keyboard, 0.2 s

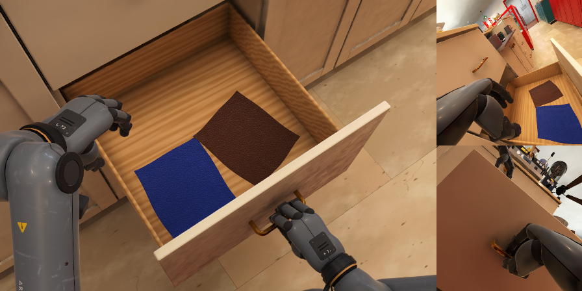R 123 895 239, -37 76 54, -42 -65 63, 0, tips 17 38 123, 24 54 124, 6 53 124, -13 56 122. L -165 660 297, 6 99 12, -46 14 -88, 43, tips 17 -17 124, 26 -77 125, 6 -77 125, -15 -77 121. Camera 1464, 0 91 41, 100 -1 0

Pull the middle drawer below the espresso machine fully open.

R> d1 r2 s3 thumb 0 -2 1 index 0 3 0 middle 0 3 -1 ring 0 3 0
